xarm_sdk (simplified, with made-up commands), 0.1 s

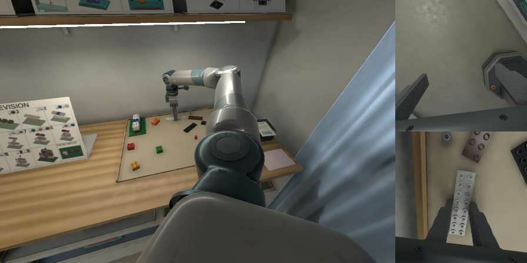R 450 -773 23, 0 0 -100, -47 88 0, 31. L 494 489 425, 0 0 -100, 0 -100 0, 128. Base. Head -72 41. Camera 79 -80 578, 23 -72 -66, -95 -30 0
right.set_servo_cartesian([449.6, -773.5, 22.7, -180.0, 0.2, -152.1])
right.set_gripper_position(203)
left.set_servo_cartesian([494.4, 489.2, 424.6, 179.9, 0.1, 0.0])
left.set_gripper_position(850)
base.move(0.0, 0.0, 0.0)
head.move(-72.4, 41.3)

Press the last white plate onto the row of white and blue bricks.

right.set_servo_cartesian([453.1, -770.6, 35.4, -180.0, 0.2, -150.1])
right.set_gripper_position(0)
left.set_servo_cartesian([494.6, 488.9, 424.7, 180.0, 0.1, 0.0])
